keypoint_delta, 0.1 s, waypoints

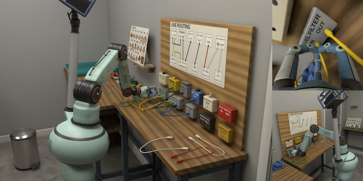R 145 665 2051, 91 24 33, -23 97 -8, 0, tips 0 -3 130, 6 4 130, -7 5 130. Base. Camera 714, -1 29 96, 100 2 0

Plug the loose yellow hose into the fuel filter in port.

R499500501499499499499499499t500500496i493495493m506496493 B500500500
